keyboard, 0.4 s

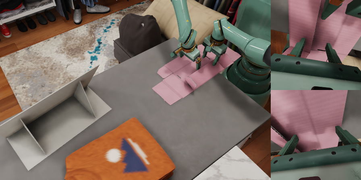R 285 908 922, 24 95 19, -62 0 79, 110. L 386 892 919, -3 100 2, -61 -4 79, 60. Base. Camera 925, 0 78 62, 100 0 0

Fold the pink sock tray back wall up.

L> d4 r16 s5 z15
